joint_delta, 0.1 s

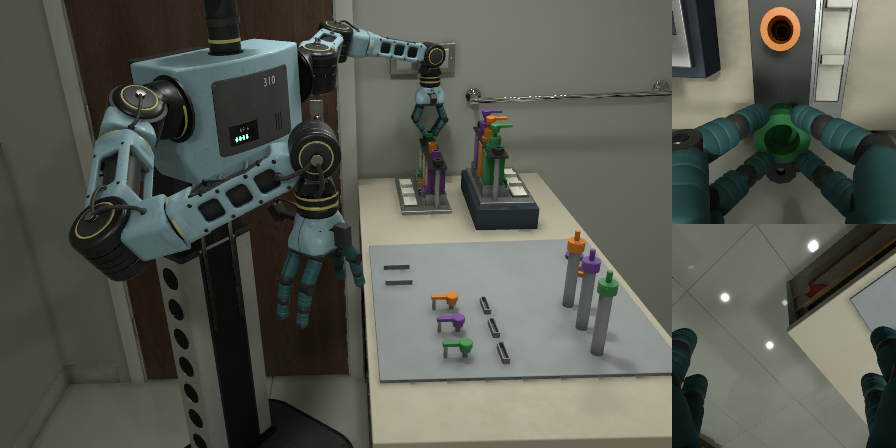R joints 56 45 -44 104 70 -114 -44, 471 -230 247, 0 0 -100, 0 100 0, 112, tips 19 -66 131, 19 66 131, -19 66 131, -19 -66 131. L joints 81 126 -99 71 101 -77 -19, 69 737 182, 0 -1 -100, -79 -62 0, 13, tips 18 12 130, 19 -17 130, -19 -15 130, -19 16 130. Torso joints 785. Base. Camera 983 -803 720, -58 69 -43, 78 63 -4

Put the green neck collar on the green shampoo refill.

R500501500501500500500500 L501501497502500503501487t501498500i501510497m501503499r501491496 B500500500
